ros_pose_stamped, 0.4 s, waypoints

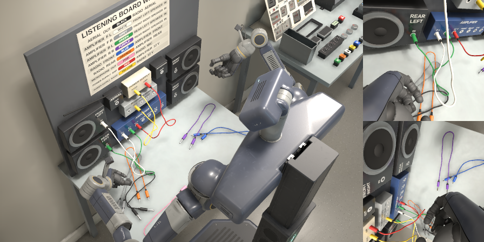R 477 -239 380, 38 92 -10, 9 -14 -99, 12, tips 17 27 107, 17 66 108, 6 43 74, -10 40 66, -21 39 60. L 429 266 155, -40 -67 -63, -90 14 42, 12, tips 17 -28 106, 17 -67 108, 7 -43 74, -10 -40 66, -21 -39 59. Base. Camera -272 718 1571, 42 -45 -79, -71 -70 2
right_pose: {position: {x: 0.4772, y: -0.2394, z: 0.3803}, orientation: {x: -0.735, y: 0.097, z: -0.175, w: 0.648}}
right_gripper: {position: 0.0124}
right_thumb: {thumb_x: 0.0175, thumb_y: 0.0274, thumb_z: 0.1067}
right_index: {index_x: 0.0173, index_y: 0.0662, index_z: 0.1082}
right_middle: {middle_x: 0.0062, middle_y: 0.0434, middle_z: 0.0739}
right_ring: {ring_x: -0.0097, ring_y: 0.0402, ring_z: 0.0659}
right_little: {little_x: -0.0210, little_y: 0.0394, little_z: 0.0596}
left_pose: {position: {x: 0.4291, y: 0.2656, z: 0.1549}, orientation: {x: 0.647, y: -0.629, z: 0.097, w: 0.420}}
left_gripper: {position: 0.0120}
left_thumb: {thumb_x: 0.0174, thumb_y: -0.0280, thumb_z: 0.1060}
left_index: {index_x: 0.0172, index_y: -0.0667, index_z: 0.1081}
left_middle: {middle_x: 0.0066, middle_y: -0.0433, middle_z: 0.0740}
left_ring: {ring_x: -0.0096, ring_y: -0.0397, ring_z: 0.0664}
left_little: {little_x: -0.0210, little_y: -0.0387, little_z: 0.0594}
base: {forward: 0.0000, left: 0.0000, turn_left: 0.000}

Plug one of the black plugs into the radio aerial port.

right_pose: {position: {x: 0.4775, y: -0.2398, z: 0.3806}, orientation: {x: -0.735, y: 0.097, z: -0.176, w: 0.648}}
right_gripper: {position: 0.0119}
right_thumb: {thumb_x: 0.0176, thumb_y: 0.0281, thumb_z: 0.1072}
right_index: {index_x: 0.0172, index_y: 0.0659, index_z: 0.1081}
right_middle: {middle_x: 0.0062, middle_y: 0.0432, middle_z: 0.0738}
right_ring: {ring_x: -0.0097, ring_y: 0.0402, ring_z: 0.0652}
right_little: {little_x: -0.0216, little_y: 0.0395, little_z: 0.0589}
left_pose: {position: {x: 0.3909, y: 0.2777, z: 0.1158}, orientation: {x: 0.513, y: -0.786, z: 0.070, w: 0.338}}
left_gripper: {position: 0.0125}
left_thumb: {thumb_x: 0.0174, thumb_y: -0.0279, thumb_z: 0.1060}
left_index: {index_x: 0.0172, index_y: -0.0673, index_z: 0.1080}
left_middle: {middle_x: 0.0066, middle_y: -0.0437, middle_z: 0.0735}
left_ring: {ring_x: -0.0097, ring_y: -0.0397, ring_z: 0.0666}
left_little: {little_x: -0.0207, little_y: -0.0387, little_z: 0.0594}
